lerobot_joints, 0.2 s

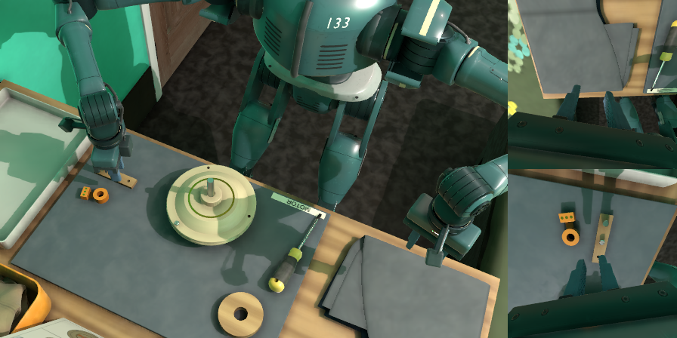R joints 79 60 -86 106 -97 87 -66, 440 -286 76, 0 0 -100, -92 -38 0, 22. L joints 104 75 -95 110 -83 97 -159, 401 363 191, 0 0 -100, -26 -97 0, 40. Torso joints 331. Base. Camera 938 228 1104, -51 -20 -83, -42 91 4
{"right_j1.pos": 79.1, "right_j2.pos": 60.1, "right_j3.pos": -85.7, "right_j4.pos": 106.2, "right_j5.pos": -96.6, "right_j6.pos": 86.5, "right_j7.pos": -66.3, "right_grip.pos": 20, "left_j1.pos": 104.1, "left_j2.pos": 74.6, "left_j3.pos": -94.5, "left_j4.pos": 110.3, "left_j5.pos": -83.1, "left_j6.pos": 97.1, "left_j7.pos": -158.8, "left_grip.pos": 37, "t1.pos": 330.8, "forward.pos": 0.0, "left.pos": 0.0, "turn_left.pos": 0.0}

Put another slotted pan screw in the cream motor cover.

{"right_j1.pos": 76.9, "right_j2.pos": 63.8, "right_j3.pos": -86.2, "right_j4.pos": 106.5, "right_j5.pos": -97.7, "right_j6.pos": 84.0, "right_j7.pos": -67.6, "right_grip.pos": 20, "left_j1.pos": 104.1, "left_j2.pos": 74.5, "left_j3.pos": -94.6, "left_j4.pos": 110.3, "left_j5.pos": -83.1, "left_j6.pos": 97.1, "left_j7.pos": -158.8, "left_grip.pos": 37, "t1.pos": 330.8, "forward.pos": 0.0, "left.pos": 0.0, "turn_left.pos": 0.0}
